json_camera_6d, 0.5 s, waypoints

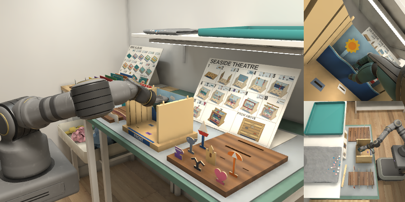R 54 57 1068, 29 83 48, 76 -50 40, 3, tips 11 33 104, 18 49 106, 3 49 104. Base. Camera 445, -2 -96 -29
{"arm": {"position": [0.054, 0.057, 1.068], "rotation": [-0.575, -0.251, 0.779, 0.764, -0.504, 0.402], "gripper": 0.003, "thumb": [0.011, 0.033, 0.104], "index": [0.018, 0.049, 0.106], "middle": [0.003, 0.049, 0.104]}, "base": [0.000, 0.000, 0.000]}

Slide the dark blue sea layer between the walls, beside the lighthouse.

{"arm": {"position": [0.055, 0.056, 1.068], "rotation": [-0.575, -0.250, 0.779, 0.764, -0.504, 0.403], "gripper": 0.009, "thumb": [0.011, 0.030, 0.104], "index": [0.018, 0.053, 0.106], "middle": [0.003, 0.052, 0.106]}, "base": [0.000, 0.000, 0.000]}
